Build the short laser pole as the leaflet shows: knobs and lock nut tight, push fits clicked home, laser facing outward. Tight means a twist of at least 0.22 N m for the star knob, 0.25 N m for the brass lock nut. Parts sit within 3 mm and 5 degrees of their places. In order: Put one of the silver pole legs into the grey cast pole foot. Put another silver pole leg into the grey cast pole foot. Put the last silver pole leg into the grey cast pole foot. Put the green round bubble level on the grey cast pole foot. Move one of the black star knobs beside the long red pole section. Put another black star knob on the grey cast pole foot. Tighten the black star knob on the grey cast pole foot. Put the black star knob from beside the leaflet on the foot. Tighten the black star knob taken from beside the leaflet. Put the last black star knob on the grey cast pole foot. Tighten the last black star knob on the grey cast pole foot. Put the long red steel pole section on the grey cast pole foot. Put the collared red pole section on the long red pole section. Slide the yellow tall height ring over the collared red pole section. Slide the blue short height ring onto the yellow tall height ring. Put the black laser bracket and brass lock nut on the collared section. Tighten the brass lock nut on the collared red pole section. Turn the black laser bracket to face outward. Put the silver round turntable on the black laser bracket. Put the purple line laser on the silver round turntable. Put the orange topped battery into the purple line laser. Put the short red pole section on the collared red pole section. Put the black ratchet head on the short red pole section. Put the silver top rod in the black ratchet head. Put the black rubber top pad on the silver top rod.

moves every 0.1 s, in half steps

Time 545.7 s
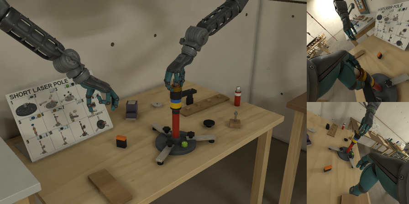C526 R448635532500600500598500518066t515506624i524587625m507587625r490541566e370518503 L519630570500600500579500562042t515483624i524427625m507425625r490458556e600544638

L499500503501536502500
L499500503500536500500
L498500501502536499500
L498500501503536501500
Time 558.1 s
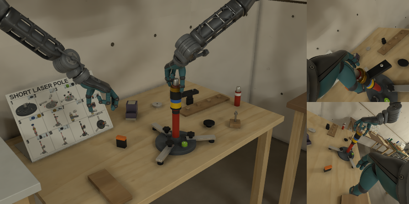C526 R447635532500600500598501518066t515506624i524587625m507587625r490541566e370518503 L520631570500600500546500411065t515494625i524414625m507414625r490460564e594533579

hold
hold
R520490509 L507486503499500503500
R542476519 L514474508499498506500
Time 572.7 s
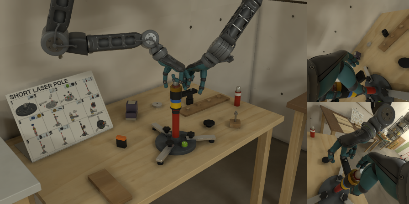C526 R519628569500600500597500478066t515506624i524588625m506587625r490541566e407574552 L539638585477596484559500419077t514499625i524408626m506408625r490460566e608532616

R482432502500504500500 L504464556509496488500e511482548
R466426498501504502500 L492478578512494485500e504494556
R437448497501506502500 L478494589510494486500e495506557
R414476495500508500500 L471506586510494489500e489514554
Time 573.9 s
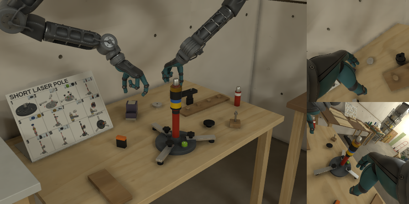C526 R475636567500600500594500465066t515506624i524588625m506587625r490541566e375550545 L519652636496600497571501430077t514499625i524408626m506408625r490460566e598544642

R438574499500504500500 L457546571503494498500
R440576498500506500500e494492501 L459546570502494496500
R441580499 L458548573502492496500
R452584499500504500500 L458552573503492498500
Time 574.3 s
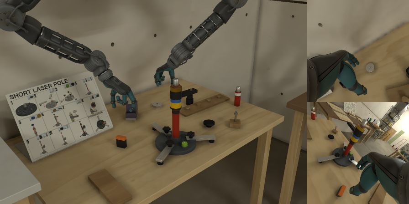C526 R462653567500600500593500462066t515506624i524588625m506587625r490541566e373549546 L510663652499600499575500434077t514499625i524408626m506408625r490460566e591552646

R469588500 L461556569503494498500
R483590499 L462560564502496499500
R492574498 L467568556
R497550499 L470572547500498500500
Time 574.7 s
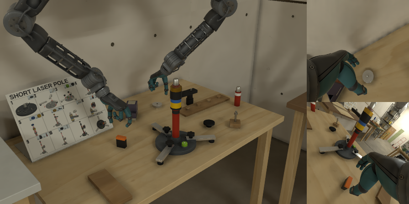C526 R459671567500600500592500461066t515506624i524588625m506587625r490541566e379555551 L502677666500600500577500436077t514499625i524408626m506408625r490460566e580561648

R498524501 L478560533
L488542519
R500500500 L495520508
L498506501
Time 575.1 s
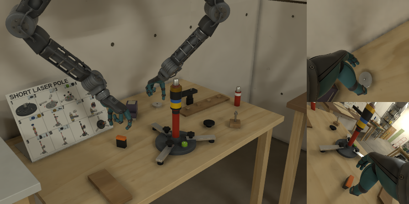C526 R458673567500600500592500461066t515506624i524588625m506587625r490541566e381556551 L500685669499600500577500436077t514499625i524408626m506408625r490460566e572567646

hold
hold
hold
L500508500t501496500i500503500m500503500
L502518499
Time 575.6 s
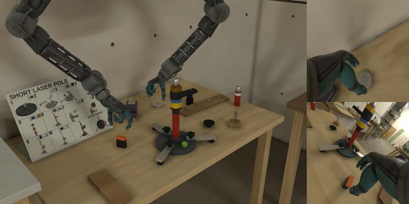C526 R459673567500600500592500461066t515506624i524588625m506587625r490541566e381556551 L500686669500600500577500436073t515497625i524409626m506409625r490460566e571567645

L501528497t500499500i500501500m500501500
L500532496t500494500i500503500m500504499r500500499e476516491
L501534497t500497500i500501500m500502500r500501500e471516499
L498534501t500490500i500505500m500505500r500500498
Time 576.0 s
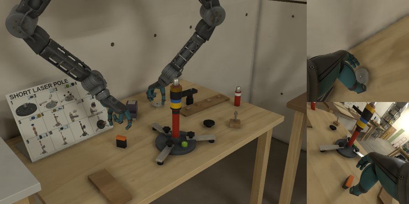C526 R458673567500600500592500461066t515506624i524588625m506587625r490541566e381556551 L500693669500600500577500436066t515493625i524412626m506412625r490460565e566570643

L499528498t500502500i500499500m500499501r500500501
L500518496i500499500m500498500
L502508499
L501502502501500497500
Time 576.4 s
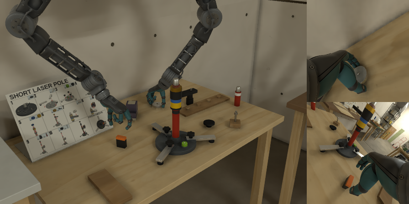C526 R458673567500600500592500461066t515506624i524588625m506587625r490541566e380556551 L500697668500600500577500436068t515494625i524412626m506411625r490460566e562572641

hold
hold
hold
Lt500496500i500504500m500505500
hold
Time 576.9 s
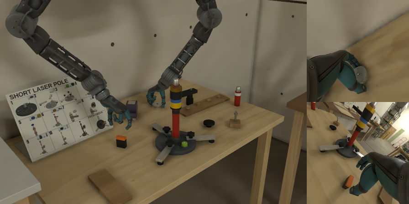C526 R458673567500600500592500461066t515506624i524588625m506587625r490541566e380556551 L500697668501600500577500436064t515493625i524414626m506414625r490460566e562572642

Li500504500m500505500
Lt500497500i500505500m500505500
Lt500497500m500505500
Lt500496500i500505500m500505500
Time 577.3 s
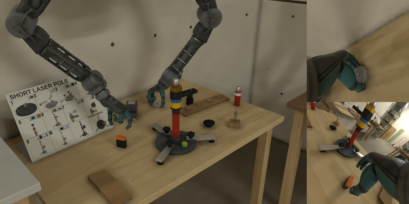C526 R458673567500600500592500461066t515506624i524588625m506587625r490541566e380556551 L500697668501600500577500436055t515489625i524419626m506420625r490460566e562572642

Lt500496500i500505500m500505500
Lt500496500i500505500m500502500
Lt500498500i500501500
Lt500492499i499503499m500503499r500500498
Lt501486498i499505499m500506498r500500497
Lt501485498i499507499m500507498r500500497
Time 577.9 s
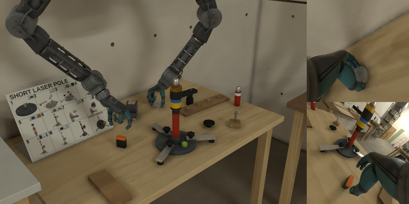C526 R458673567500600500592500461066t515506624i524588625m506587625r490541566e380556551 L500697668501600500577500436050t515487624i523421625m506422625r490460564e562572642

Lt501485498i500509499m500508498r500500497
L500496500r500500497
L501476497r500500497
L505452492501500502500i499508499m500508499r500500497
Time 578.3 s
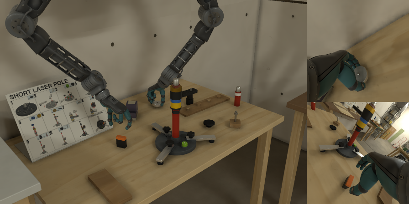C526 R458673567500600500592500461066t515506624i524588625m506587625r490541566e380556551 L500693668500600500577500436049t515487624i524422625m506422625r490460560e564571642

L513430483501502502500
L520418471500504500500r500499497
L521412466500504500500
L523410462500504500500
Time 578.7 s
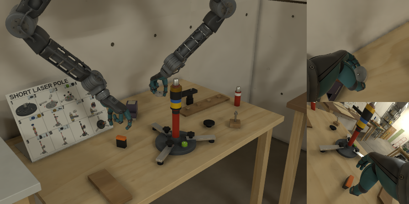C526 R458673567500600500592500461066t515506624i524588625m506587625r490541566e380556551 L504675662500600501575500434049t515487624i524422625m506423625r490459557e578562647

L525410461500506500500r500499499
L526414458500506500500
L524418452500506500500
L525422442500506500500
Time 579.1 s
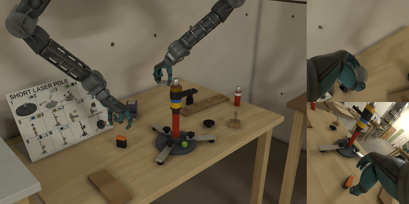C526 R458673567500600500592500461066t515506624i524588625m506587625r490541566e381556551 L510656651500600500572500431049t515487624i524422625m506423625r490458556e589552649

L527430434500506500500
L528438428500506500500
L528442424500508500500
L529444421500508500500
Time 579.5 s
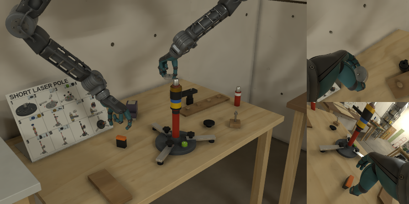C526 R458673567500600500592500461066t515506624i524588625m506587625r490541566e380556551 L516642636500600500569500427049t515487624i524422625m506423625r490458556e596545647

L527446419500508500500
L527446422500506500500
L527446419500506500500
L529446418500508500500
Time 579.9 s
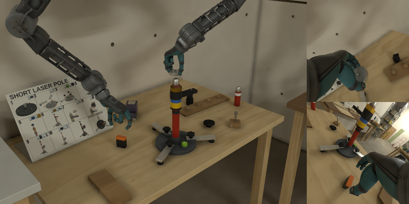C526 R458673567500600500592500461066t515506624i524588625m506587625r490541566e380556551 L522630618500600500565500424049t515487624i524422625m506423625r490458556e601541641

L529448418500508500500
L529452418502506499500
L530460415502506499500
L531466410500508500500
